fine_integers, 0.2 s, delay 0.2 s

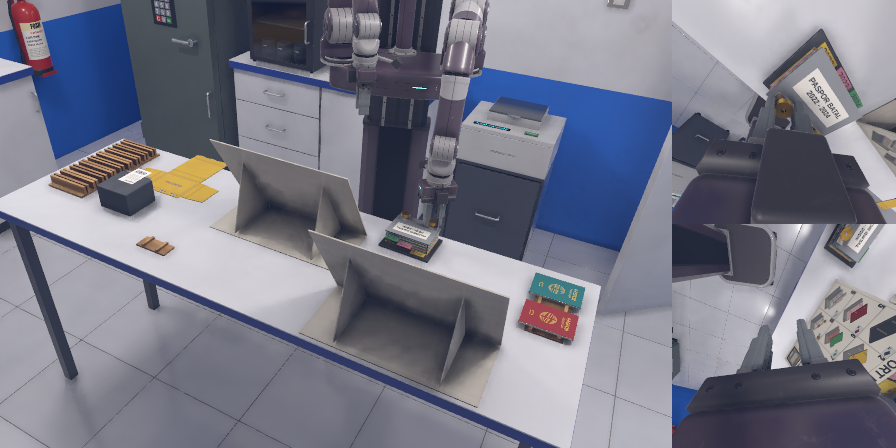R 309 -83 322, 0 0 -100, 95 31 0, 36. L 473 152 76, 0 0 -100, 32 -95 0, 26. Base. Camera 1777 79 915, -82 -13 -56, -17 98 3
30936,-8344,32162,-18451,-25385,-51,3621,47262,15179,7638,30963,5110,37,2563,0,0,0

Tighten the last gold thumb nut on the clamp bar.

30921,-8324,32168,-18450,-25384,-44,3621,47270,15136,7642,30135,-8938,3,1,11,-7,-1
